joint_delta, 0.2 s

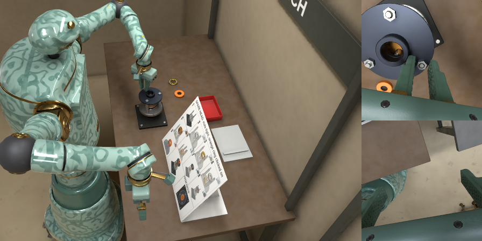R joints 12 129 -16 115 147 -81 34, 330 -465 319, 1 0 -100, 0 -100 0, 110. L joints 96 54 -103 128 113 -97 -22, 357 211 163, -1 0 -100, -81 59 1, 20. Torso joints 394. Base. Camera 347 -1014 1290, 10 66 -74, 99 -10 5

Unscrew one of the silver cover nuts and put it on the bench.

R503502500499504497499500 L487505519505500488212500 T498 B500500500
